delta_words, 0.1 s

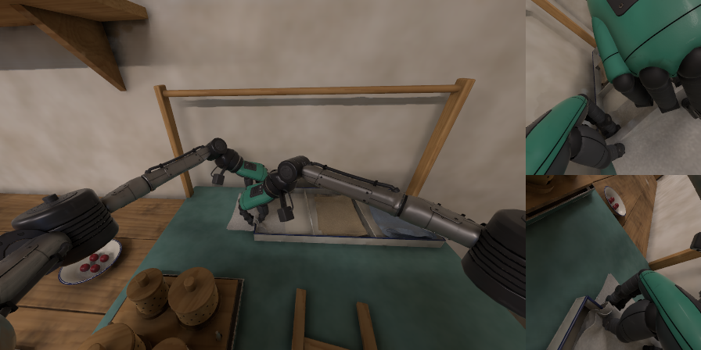R -32 396 405, 4 97 25, -99 2 11, 4, tips 14 36 125, 25 54 127, 7 55 127, -10 41 60, -21 41 54. L -18 392 525, 12 97 21, -99 12 1, 3, tips 14 -33 125, 24 -50 126, 6 -51 126, -10 -41 60, -21 -40 54. Base. Head 13 24. Camera 429, -1 52 86, 100 3 0

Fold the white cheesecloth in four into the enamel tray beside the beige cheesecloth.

R right 2 up 4 tipaway 0 close 4t501506498i499493498m499494497r500500500l501500500 L left 1 up 2 tipaway 0 close 3t501490498i499504499m500504498r500500500l500501500 B500500500
